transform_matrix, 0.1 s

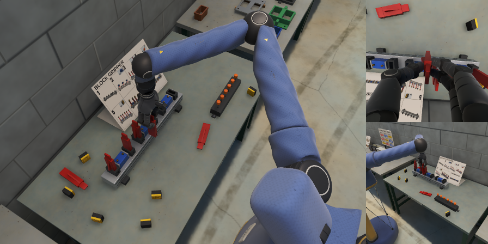R 715 -371 250, -1 0 -100, -1 100 0, 11, tips 0 -17 176, 15 17 177, -15 17 178. Base. Camera 198 259 1379, 28 -50 -82, -87 -49 0
matrix: -1.000 -0.011 -0.009 0.715 -0.011 1.000 -0.004 -0.371 0.009 -0.004 -1.000 0.250; gripper: 0.011; thumb: 0.000 -0.017 0.176; index: 0.015 0.017 0.177; middle: -0.015 0.017 0.178
base: 0.000 0.000 0.000

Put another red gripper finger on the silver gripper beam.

matrix: -1.000 -0.007 -0.010 0.749 -0.007 1.000 -0.009 -0.412 0.010 -0.009 -1.000 0.269; gripper: 0.000; thumb: 0.000 0.010 0.163; index: 0.015 -0.003 0.168; middle: -0.015 -0.004 0.169
